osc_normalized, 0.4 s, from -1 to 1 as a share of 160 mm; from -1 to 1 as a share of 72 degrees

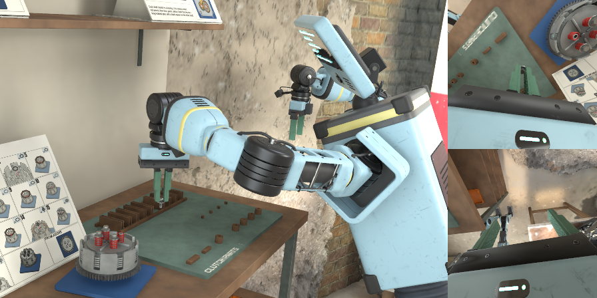R 417 -359 191, 0 0 -100, 11 -99 0, 100. L 450 463 165, -1 -1 -100, 75 66 -1, 9. Base. Camera -226 1566 602, 42 -88 -24, -89 -45 9

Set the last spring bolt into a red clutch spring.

[0.000, 0.000, 0.000, 0.000, 0.000, 0.000, -0.82, 0.067, 0.407, 0.000, 0.003, -0.003, 0.211, 1.00, 0.000, 0.000, 0.000]
